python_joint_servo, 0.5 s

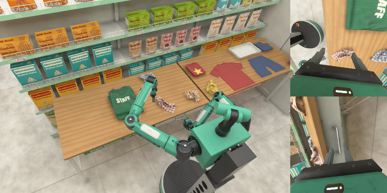R joints 67 24 -130 115 -5 -94 34, 478 -124 758, 83 -9 -55, -55 -5 -83, 33. L joints 86 35 -73 87 -91 101 133, 652 176 1091, -1 -8 -100, 99 -16 0, 90. Torso joints 669. Base. Camera -235 720 2359, 56 -30 -77, -43 -90 4
right.servo_j([1.164, 0.426, -2.276, 2.005, -0.082, -1.638, 0.589])
right.gripper.move(0.033)
left.servo_j([1.499, 0.602, -1.274, 1.518, -1.587, 1.761, 2.316])
left.gripper.move(0.090)
torso.move(0.669)
base.move(0.000, 0.000, 0.000)

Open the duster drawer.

right.servo_j([1.076, 0.509, -2.190, 1.883, -0.265, -1.445, 0.583])
left.servo_j([1.497, 0.602, -1.275, 1.518, -1.588, 1.760, 2.315])
